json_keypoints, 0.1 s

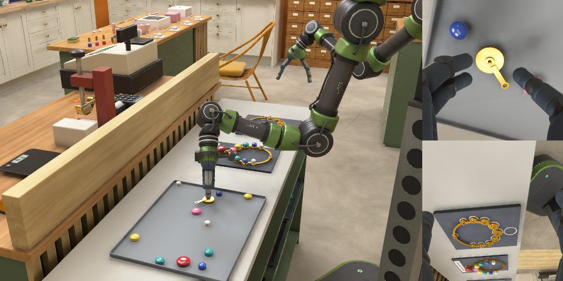R 700 -230 992, -14 22 -97, -84 -54 0, 126, tips 0 -75 146, 12 74 147, -12 74 147. L 292 600 872, 0 1 -100, -78 62 0, 43, tips 0 31 145, 12 -29 147, -12 -30 147. Base. Camera -712 1380 1608, 72 -57 -41, -62 -79 0
{"right": {"points": [716.8, -256.0, 1108.2, 761.1, -190.4, 992.1, 638.3, -269.7, 992.5], "thumb": [0.0, -74.9, 145.6], "index": [11.5, 73.6, 146.7], "middle": [-11.5, 73.6, 146.7]}, "left": {"points": [291.9, 599.7, 991.5, 267.1, 620.2, 871.7, 316.6, 580.6, 871.4], "thumb": [0.0, 31.0, 145.2], "index": [11.5, -29.4, 146.7], "middle": [-11.5, -29.7, 146.6]}, "base": [0.0, 0.0, 0.000]}

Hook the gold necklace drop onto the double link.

{"right": {"points": [716.9, -256.2, 1108.1, 761.1, -190.4, 992.1, 638.4, -269.7, 992.4]}, "left": {"points": [293.3, 599.9, 988.8, 268.3, 620.4, 868.9, 317.9, 580.7, 868.7], "thumb": [0.0, 31.3, 145.2], "index": [11.5, -29.5, 146.8], "middle": [-11.5, -30.0, 146.7]}, "base": [0.1, -0.1, 0.000]}
